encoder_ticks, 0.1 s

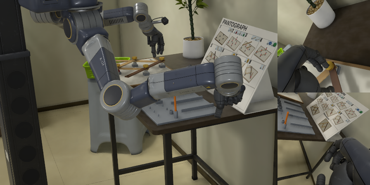R joints 87 59 -44 58 93 -109 -73, 359 -522 134, 6 30 -95, 70 67 26, 16, tips 18 25 107, 17 69 107, 6 43 74, -10 40 66, -22 39 60. L joints 47 69 -79 81 33 -82 68, 604 316 94, 0 0 -100, -80 -60 0, 39, tips 15 -20 125, 24 -73 126, 6 -74 125, -10 -40 66, -21 -39 60. Torso joints 502. Base. Camera -366 -1539 629, 40 86 -33, 90 -44 -6
3035,2723,1551,2710,3109,804,1214,16,18,25,107,17,69,107,6,43,74,-10,40,66,-22,39,60,2583,2830,1147,2967,2424,1116,2821,39,15,-20,125,24,-73,126,6,-74,125,-10,-40,66,-21,-39,60,502,0,0,2048

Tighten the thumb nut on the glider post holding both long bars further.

3035,2723,1551,2710,3109,804,1214,16,18,25,107,17,68,108,6,43,74,-10,40,65,-21,39,60,2536,2831,1164,2919,2397,1062,2904,39,15,-20,125,23,-73,125,7,-74,126,-10,-40,66,-21,-39,60,502,0,0,2048
